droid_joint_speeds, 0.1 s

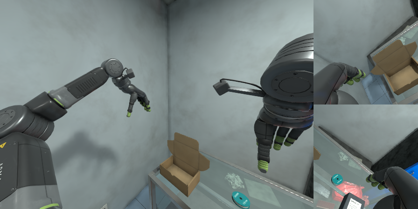R joints 126 9 -78 87 -94 101 -103, 433 42 440, 0 0 -100, 100 0 0, 96, tips 15 -12 123, 21 106 124, 4 106 125, -13 107 122, -28 104 102. L joints 13 118 22 86 116 -85 7, 369 472 490, 0 0 -100, -100 0 0, 96, tips 15 12 123, 21 -106 124, 4 -106 125, -13 -107 122, -28 -104 102. Torso joints 288. Base. Head 45 9. Camera 80 64 621, 69 69 -19, 70 -71 -3

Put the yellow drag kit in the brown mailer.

[0.00, -0.01, 0.00, -0.02, 0.00, 0.00, 0.00, 0.00, 0.000, 0.000, 0.000, 0.000, 0.000, 0.000, 0.000, 0.000, 0.000, 0.000, 0.000, 0.000, 0.000, 0.000, 0.000, 0.00, -0.01, 0.00, -0.01, 0.00, 0.00, -0.01, 0.00, 0.000, 0.000, 0.000, 0.000, 0.000, 0.000, 0.000, 0.000, 0.000, 0.000, 0.000, 0.000, 0.000, 0.000, 0.000, 0.000, 0.004, 0.187, -0.15, 0.00, 0.00]
